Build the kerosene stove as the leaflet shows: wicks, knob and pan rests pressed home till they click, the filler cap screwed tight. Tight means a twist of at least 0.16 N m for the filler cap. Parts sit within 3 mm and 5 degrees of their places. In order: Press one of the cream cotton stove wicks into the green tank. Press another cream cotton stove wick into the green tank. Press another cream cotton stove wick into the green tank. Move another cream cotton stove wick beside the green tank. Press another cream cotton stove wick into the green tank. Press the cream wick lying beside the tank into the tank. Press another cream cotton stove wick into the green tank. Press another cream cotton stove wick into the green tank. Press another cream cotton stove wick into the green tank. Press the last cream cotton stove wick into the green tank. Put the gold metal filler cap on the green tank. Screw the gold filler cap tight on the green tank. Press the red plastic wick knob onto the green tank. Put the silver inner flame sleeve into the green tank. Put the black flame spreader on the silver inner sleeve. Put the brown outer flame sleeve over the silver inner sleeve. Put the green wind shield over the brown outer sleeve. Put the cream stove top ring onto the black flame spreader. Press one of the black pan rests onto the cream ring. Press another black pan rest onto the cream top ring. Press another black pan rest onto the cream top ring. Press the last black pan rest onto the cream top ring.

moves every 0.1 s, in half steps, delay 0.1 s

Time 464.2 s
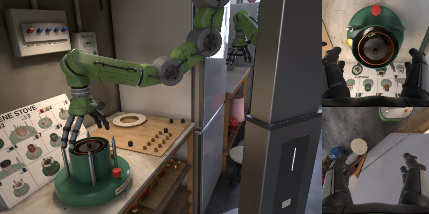C519 R620555608496600497409495458126t518426647i518574647m482574647r482426647e631518537 L435584428498600501450500413126t519584641i518415640m482416640r482584641e506535454

hold
hold
L509498517500504500500t500494504i500506504m500506504r500493504
L517496539500508500500t500489506i500512506m500511506r500488506
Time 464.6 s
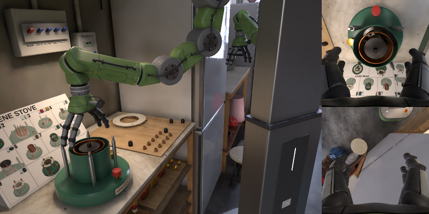C519 R620555608496600497409495458126t518426647i518574647m482574647r482426647e631518537 L435584428499600501450500414126t519584641i518416641m482416641r482584641e507535455

L524496562500512500500t500488505i500513506m500513506r500487505
L530494577500516500500t500491502i500512503m500512503r500489502
L532494590500520500500i500510501m500510501r500489501
L533494595500522500500t500497500i500512500m500512500r500488500
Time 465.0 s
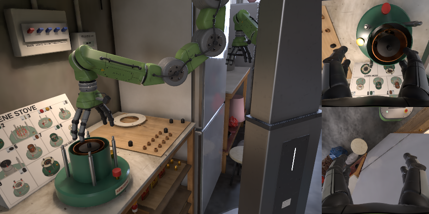C519 R620555608496600497409495458126t518426647i518574647m482574647r482426647e631518537 L440583442498600501441500419123t519570647i518431647m482431647r482568647e514538462

L534496598503522499500t500497500i500511500m500511500r500488500
L532498597503524499500t500494500i500511500m500511500r500489500
L528508597501528498500t500490500i500511500m500512500r500488500
L522516598501530498500t500489500i500512500m500512500r500488500
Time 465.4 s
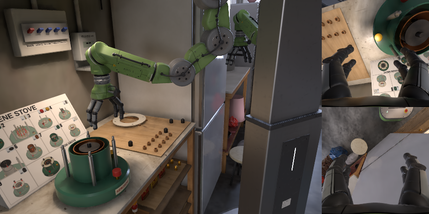C519 R620555608496600497409495458126t518426647i518574647m482574647r482426647e631518537 L447583464498600501428500431103t519564647i518445647m482445647r482554647e521540468

L520522599503534499500t500490500i500512500m500512500r500488500
L515524598503536499500t500491500i500511500m500511500r500495500
L513526597502536501500t500491500i500505500m500505500r500495500
L512528599502534501500t500490500i500504500m500504500r500496500
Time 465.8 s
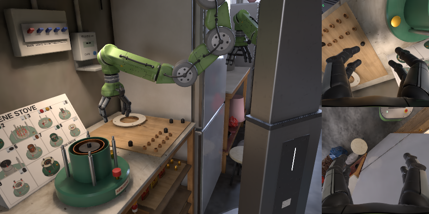C519 R620555608496600497409495458126t518426647i518574647m482574647r482426647e631518537 L450588485500600501413500451075t519550647i518459647m482459647r482542647e524542473

L512528599503534499500t500490500
L513528597503536499500t500500499i500505500m500505500r500496500
L513528597502536501500t500492499i500517497m500516497r500484497
L515526598502536501500t500499500i500501500m500501500r500499500
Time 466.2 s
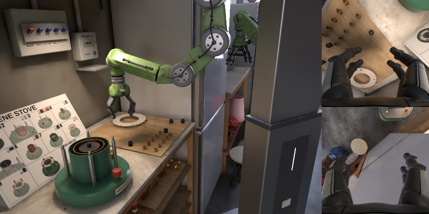C519 R620555608496600497409495458126t518426647i518574647m482574647r482426647e631518537 L452595506500600501403501476063t518543646i518463647m482463647r482537647e522543479

L518526598502536501500t500497500i500495500m500495500r500504500
L523526596502536501500m500492501r500508501
L526528596502536501500t500499500
L526528596503536499500
